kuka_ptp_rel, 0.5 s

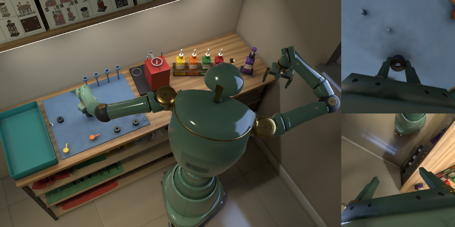R joints 126 57 -95 114 -112 127 -166, 397 -260 1186, 0 0 -100, 0 100 0, 110. L joints 113 125 -127 72 109 -77 40, 62 729 838, 0 1 -100, -92 40 1, 37. Torso joints 351. Base. Camera -797 -25 2451, 53 15 -83, 33 -94 4

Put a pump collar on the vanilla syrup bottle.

R: PTP_REL {A1 -0.09, A2 -0.12, A3 0.20, A4 -0.11, A5 -0.12, A6 0.22, A7 -0.08}
L: PTP_REL {A1 -13.60, A2 1.82, A3 19.95, A4 15.61, A5 6.30, A6 -12.91, A7 12.67}
L: GRIP(27.1)
